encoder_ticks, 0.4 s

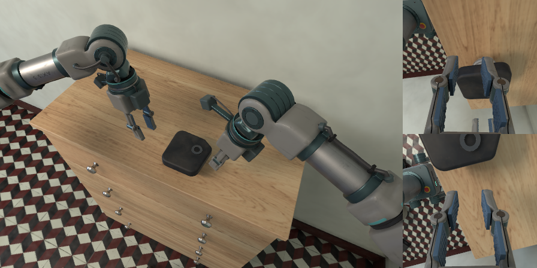R joints 85 20 -81 97 87 -84 -2, 468 32 121, 2 24 -97, 98 -19 -2, 30. L joints 62 55 -53 111 -91 96 -45, 446 237 111, 0 -25 -97, 99 -10 2, 29. Torso joints 444. Base. Camera 175 -52 614, 53 26 -80, 51 -86 6
3014,2273,1127,3149,3042,1093,2022,30,2758,2676,1440,3313,1010,3144,1541,29,444,0,0,2048

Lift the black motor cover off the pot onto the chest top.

2990,2282,1124,3142,3037,1113,1893,30,2749,2652,1436,3300,982,3115,1659,30,444,0,0,2048
